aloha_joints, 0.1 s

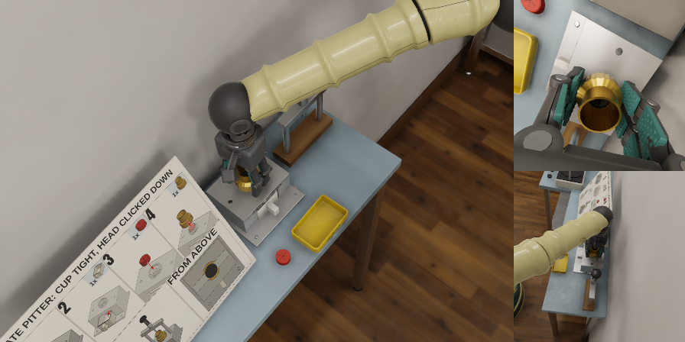R joints 110 0 70 82 -66 -74 -41, 714 258 97, 0 0 -100, 90 44 0, 50. Torso joints 527. Camera 160 470 1118, 47 -20 -86, -52 -85 -9
[1.928, -0.006, 1.218, 1.428, -1.153, -1.291, -0.719, 0.45, 0.527]

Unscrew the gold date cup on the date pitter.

[1.929, -0.006, 1.218, 1.427, -1.151, -1.291, -0.712, 0.58, 0.528]
